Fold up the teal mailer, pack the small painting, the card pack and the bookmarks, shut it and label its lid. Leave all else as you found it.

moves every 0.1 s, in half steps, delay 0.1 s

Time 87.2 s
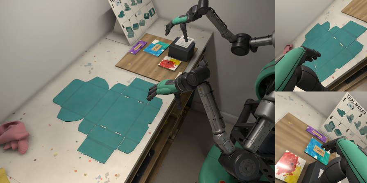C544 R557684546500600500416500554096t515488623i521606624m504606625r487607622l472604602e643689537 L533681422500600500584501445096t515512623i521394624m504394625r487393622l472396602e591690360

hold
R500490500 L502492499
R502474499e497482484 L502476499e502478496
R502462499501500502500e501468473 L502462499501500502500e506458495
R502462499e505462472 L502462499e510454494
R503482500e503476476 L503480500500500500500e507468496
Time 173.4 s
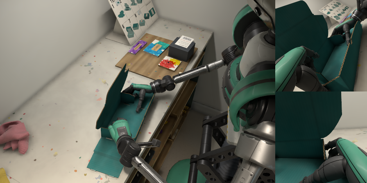C544 R494723456444558441417463543069t538488621i515600625m506543574r490540566l479539559e618676491 L490710407490588547519548414073t515514622i515396624m506456574r491460566l479461560e552664304

L507496542500540500500
L514500541500538500500
L520502541500538500500t499497501
L527506540502536499500t499497501
L535510541500530497500
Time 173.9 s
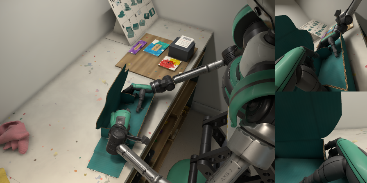C544 R493723456444558441417463543069t538487621i515599625m506543574r490540566l479539559e618676491 L495710417505588547490548413072t514513623i515396624m506456574r491460566l479461560e545667314

L546516535499520498500t500497501
L556522526500510500500
L531512508500500500500t501498501
L484496487500494500500
L449484475502492499500t502500500
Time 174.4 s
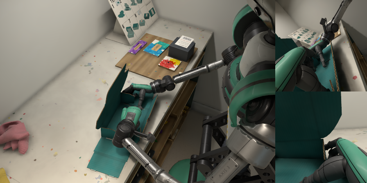C544 R494723456444558441417463543069t538487621i516599625m506543574r490540566l479539559e618677491 L504713422511588546481547414068t514510624i515396624m506456574r491460566l479461560e545670319

L443480473502490499500
L456466477t501502500e483480486
L479444484
L490426488t500501500
L494422490
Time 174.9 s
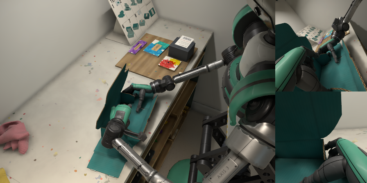C544 R493723456444558441417464543069t538487621i516599625m506543574r490540566l479539559e618676491 L495700417509588547484548414071t515512623i515396624m506456574r491460566l479461560e541664315

L495442494
hold
L497498500
hold
hold
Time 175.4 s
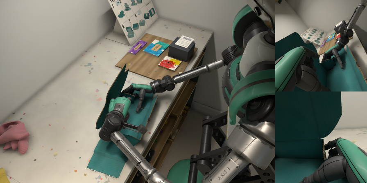C544 R493723456444558441417464543069t538487621i516599625m506543574r490540566l479539559e618676491 L495692416509588547485548414071t515512623i515396624m506456574r491460566l479461560e540662313

hold
hold
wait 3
L479504466486504502500t500495501i500504501
L461508433473510505500t500489501i500509501
Ri501492502 L454510421468512506500t500486501i500512501
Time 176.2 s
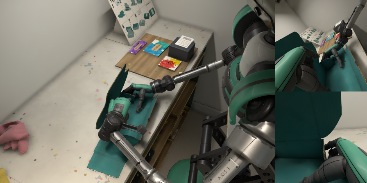C544 R494723456444558441417464543069t538487621i516599625m506543574r490540566l479539559e618677491 L493693413509590543483544412069t515511623i515397625m506456574r491460566l479461560e539661312

L455514423468512506500i500509499
L454514421468512509500i500509491
L454516421470512508500i500511484
L458528423475510505500t500500497i501509484
L463544423483506502500t500495493i500503493e492484497
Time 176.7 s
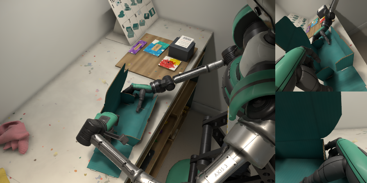C544 R493723456444558441417463543069t538487621i515599625m506543574r490540566l479539559e618677490 L480697389504599513469514406043t515496625i515420613m506456574r491460566l479461560e532652311

L470560428490504501500t501489485i500501497
L475570437t501488490i500503499
L485586458t501487501i502511496m500500497r500500498l500499498
L490586479t499504503i500499500m500501500r499500500l500499500
Ri502492502 L496556493t499502493m500500501l500500501
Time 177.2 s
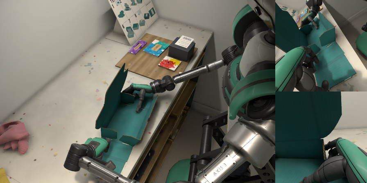C544 R493723456444558441417463543069t538487621i515599625m506543574r490540566l479539559e618676491 L474714373504600507467508406026t516482614i516426607m506456574r491460565l479461559e532653312

L499520498i499494501r500500501
L497504500t500500493
hold
hold
hold
L497500500
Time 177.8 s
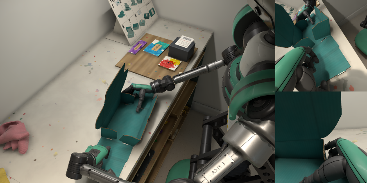C544 R493723456444558441417463543069t538487621i515599625m506543574r490540566l479539559e618676490 L473721372504600507467508406030t516485607i516422608m506456575r490460566l479461560e533655314

hold
L497498500
hold
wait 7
L498518504
L500532506
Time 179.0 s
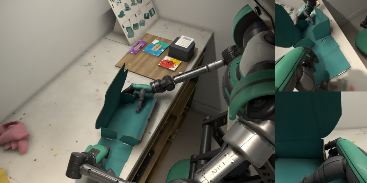C544 R493723456444558441417463543069t538487621i515600625m506543574r490540566l479539559e618676490 L473722372503600507467508406030t516485607i516422608m506456575r490460566l479461560e533655315

L500532506
L498526504
L497522503
L497516503
L500510506
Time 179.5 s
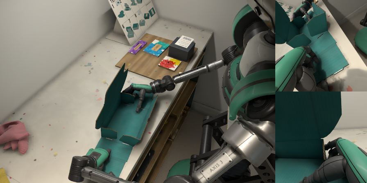C544 R493723456444558441417463543069t538487621i515599625m506543574r490540566l479539559e618676490 L474728373504600507467508406030t516485607i516422608m506456575r490460566l479461560e532657318

L502508511
L503508516
L505506515
L503500510
L502492509
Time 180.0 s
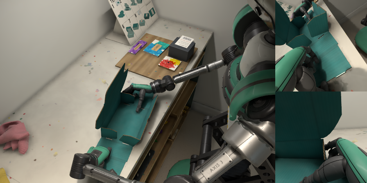C544 R494723456444558441417463543069t538488621i515600625m506543574r490540566l479539559e618676491 L474727375503600506467507406032t516486608i516422608m506456575r490460566l479461560e533658318

L503478510t500497499
L503468513
Ri502492502 L504464520t499496498
L508462528t499495498e497488487
L511462535
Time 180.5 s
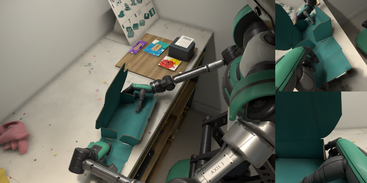C544 R493723456444558441417464543069t537487621i515600625m506543574r490540566l479539559e618676491 L475719377503600506468507406033t516487608i516422608m506456575r490460566l479461560e532655314

L512468542t499494497
L515474548t499493497
L516484549
L514504541
L509520526
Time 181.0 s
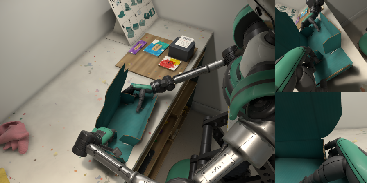C544 R494723456444558441417463543069t538488621i515600625m506543574r490540566l479539559e618676491 L478711386503600507467507406027t516481606i516422608m506456575r490460566l479461560e532654314

L503524513t499501500
Lt499503501
Lt500506502
Lt500507502
Lt500508503
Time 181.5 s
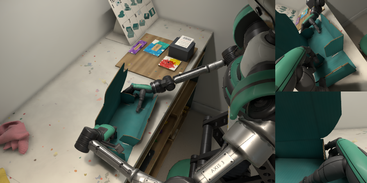C544 R494723456444558441417463543069t538488621i515600625m506543574r490540566l479539559e618677490 L479711389502600507467507406024t515479605i516422608m506456575r490460566l479461560e531655315

Lt500508503
Lt500508502
hold
Lt499505501
Lt499502500i500501500
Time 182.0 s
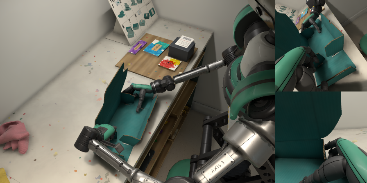C544 R494723456444558441417463543069t538488621i515600625m506543574r490540566l479539559e618677490 L478710388502600506467506406032t516486607i516422608m506456575r490460566l479461560e531654315

L499530498t500494499i500505500
L497532497i501505500
L496534495t500495499i500505500
Ri503491502 L496534495t500496501i500505500
L496536495i501505500
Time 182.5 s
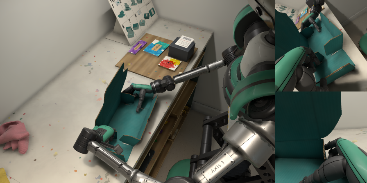C544 R494723456444558441417463543069t538488621i515600625m506543574r490540566l479539559e618677490 L478711387502600506467506406021t517478605i517428608m506456575r490460566l479461560e531654315

L498538494i501505500
L496538493t500498502i501505500
L496538493i500505500
Ri502491502 L496536495t499501505i500505500
Lt499503506i500505500
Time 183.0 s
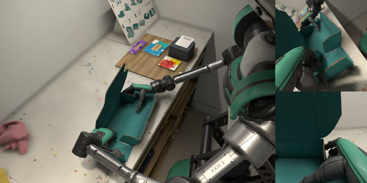C544 R494723456444558441417464543069t538488621i516600625m506543574r490540566l479539559e618677491 L477713386502600507467507406006t518467599i518436608m506456575r490460566l479461560e531655315

Lt499504508i501505500
Lt499504509i501505500
Lt499505509i501505500
Lt499504502i500505500
Li500505500
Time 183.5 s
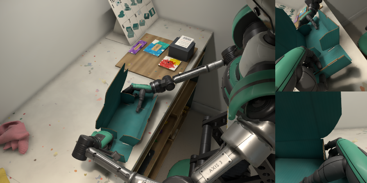C544 R493723456444558441417464543069t538487621i516599625m506543574r490540566l479539559e618677491 L477717385503600507467508406005t518469607i519443608m506456575r490460566l479461560e532656316

Li501505500
Lt501495498i501502498m500500499l500500499
Lt501489496i501505495m500500497r500500498l500500497
Ri501493502 Lt502484494i502509493r500500497l501500497
Lt502485493i502509494m500500497
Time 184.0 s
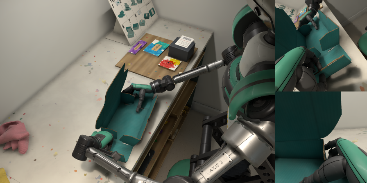C544 R493723456444558441417464543069t538487621i516599625m506543574r490540566l479539559e618677491 L477717385503600507467508406000t518467606i520452603m506456572r490459565l479461558e532656316

Lt502485492i502508496m500500497r500500497l501499497
Lt502484491i502508496m500500497
Li502509495m500500497r500500497l500500498
Lm500500497r500500497l500500498
Lm500500497l500500498
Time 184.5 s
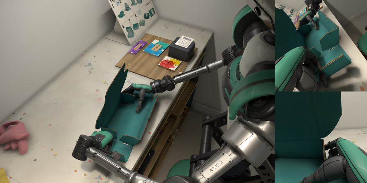C544 R493723456444558441417463543069t538487621i515600625m506543574r490540566l479539559e618677490 L477717385503600507467508406000t518466607i520452605m506456568r490459562l479460555e532656316

Lm500500497r500500497l500499498
hold
Lm500500497r500499497l500499498
hold
Ri502493502
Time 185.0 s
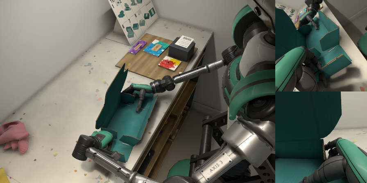C544 R493723456444558441417463543069t538487621i515600625m506543574r490540566l479539559e618677490 L477716385504600507467508406000t518466607i520452605m507455564r490458557l478459551e532656316

L498500501i502510493r499499499l500499500
L501482507
L502462514
L503454521
Ri502493501 L505456527
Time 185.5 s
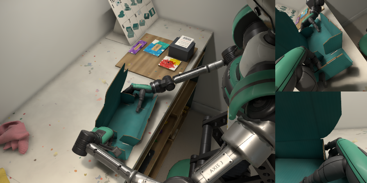C544 R493723456444558441417463543070t538487621i515600625m506543574r490540566l479539559e618677490 L478711387503600507467508406000t518466607i520451605m507455563r490457556l478458551e531655315

Ri502494501 L506460532
L509466535
L511472541
Ri502494502 L513478546
L515488551
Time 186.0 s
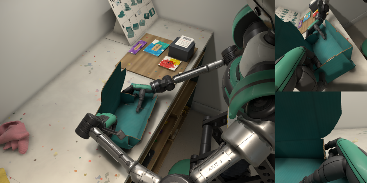C544 R494723456444558440417464543069t538488621i516600625m506543574r490540566l479539559e618676491 L481701396503600507467507406000t518466607i520451606m507455563r490457556l478458551e530653316

Ri501492502 L513496549t502486492i503512491
Ri502491502 L509500532
Lt501487493i503514489
Ri502492502
hold
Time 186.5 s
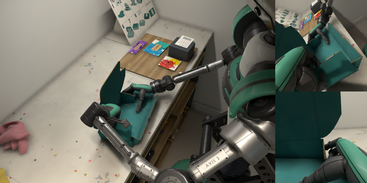C544 R493723456444558441417464543069t538487621i515599625m506543574r490540566l479539559e618676491 L483699404503600507467507406000t517465606i519449607m507455563r490457556l478458551e528654320

hold
Li503515488
hold
L498508501
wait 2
L496506493t501492497i502510493e499494493
L493504485t500499500i500502499
L489502478t500501500i500499500
L488500474t500502499i500498500
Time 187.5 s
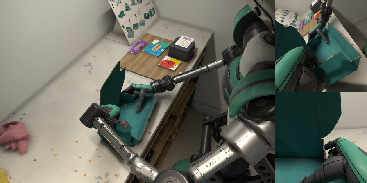C544 R493723456444558441417464543069t538488621i515600625m506543574r490540566l479539559e618677491 L483699402503600507467507406000t517466607i519449607m507455563r490457556l478458551e528653319

L483492459t500502499i500498500
L482488445502498499500t500503500i500497500
L486488441503486500500t500507501i499490500m500501503r500501502l500501502
L493490446503474500500t499511500i498485500m500500506r501503504l500501503
L499492453504466499500t498513501i498482500m500500506r500502506l501502505
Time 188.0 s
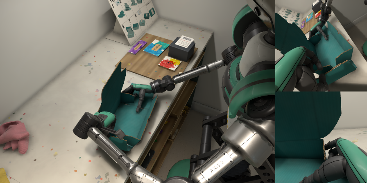C544 R493723456444558441417464543069t538487621i516599625m506543574r490540566l479539559e618677491 L479696389502600509474509404009t517473607i519441607m507456565r490458558l478459552e533650308

Ri501492502 L506494461506464500500t497514508i497482503m500500506r500501504l500501503
L507494465506462500500t498514514i498482511m500501505l501502503
L507494465506462500500t499518515i498484517r500500502l501501503
L506494464506462500500t502513509i500491512m500500502r500500502
L504496465506462500500t501506503i500496505r500500502
